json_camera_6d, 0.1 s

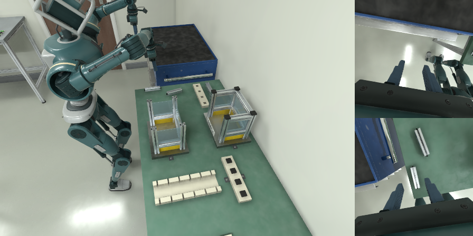R -139 -321 1227, 13 66 74, 19 71 -67, 50. L -295 -612 1403, 0 68 74, 13 73 -67, 43. Base. Camera 857, 0 -69 -73
{"right": {"position": [-0.139, -0.321, 1.227], "rotation": [0.973, -0.229, 0.039, 0.194, 0.712, -0.674], "gripper": 0.050}, "left": {"position": [-0.295, -0.612, 1.403], "rotation": [0.992, -0.098, 0.084, 0.129, 0.730, -0.671], "gripper": 0.043}, "base": [0.000, 0.000, 0.000]}

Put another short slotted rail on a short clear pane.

{"right": {"position": [-0.141, -0.286, 1.265], "rotation": [0.972, -0.230, 0.038, 0.195, 0.713, -0.673], "gripper": 0.050}, "left": {"position": [-0.295, -0.612, 1.403], "rotation": [0.992, -0.098, 0.084, 0.129, 0.730, -0.671], "gripper": 0.043}, "base": [0.000, 0.000, 0.000]}
